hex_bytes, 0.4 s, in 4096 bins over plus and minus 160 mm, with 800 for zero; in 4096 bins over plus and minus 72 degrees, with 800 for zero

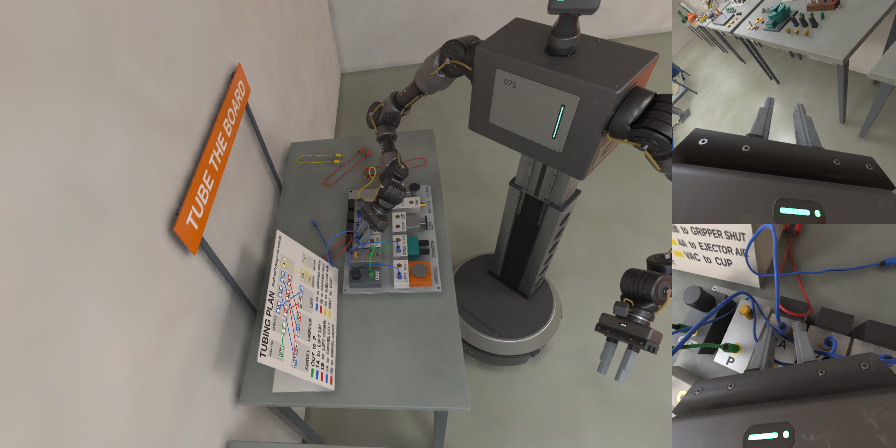R -120 1158 868, -62 72 -30, -44 -1 90, 25. L 441 997 300, -49 45 -75, -47 59 66, 28. Base. Camera 2083, -14 77 62, 98 18 0

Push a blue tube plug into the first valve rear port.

8198047937FF7F97FFAD6800800800800800800BDA800800800
